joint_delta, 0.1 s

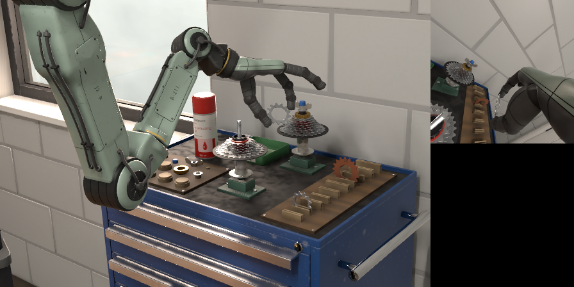R joints -31 10 123 -36 -82 18, 608 169 207, 36 -20 -91, 93 -2 38, 89, tips 18 14 148, 26 85 150, 5 161 140, -19 155 133. Torso joints 820. Base. Camera -190 -1109 656, 42 85 -33, 89 -46 -5

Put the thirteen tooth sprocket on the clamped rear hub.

R481493507497513445485t501505500i500495499m500500500r500500500
